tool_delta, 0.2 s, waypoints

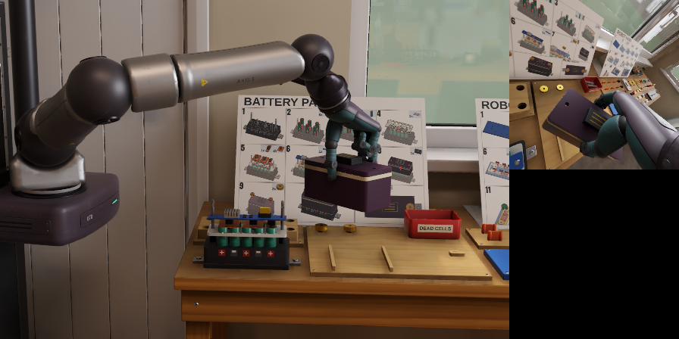R 173 303 1359, 1 100 0, 77 0 63, 66, tips 14 6 125, 24 87 125, 6 88 125, -10 43 56, -22 42 51. Base. Camera 475, 0 22 98, 100 -1 0

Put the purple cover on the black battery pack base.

R528466480500501475485t502528497i499486499m499486498r500500500l501499501 B500500500
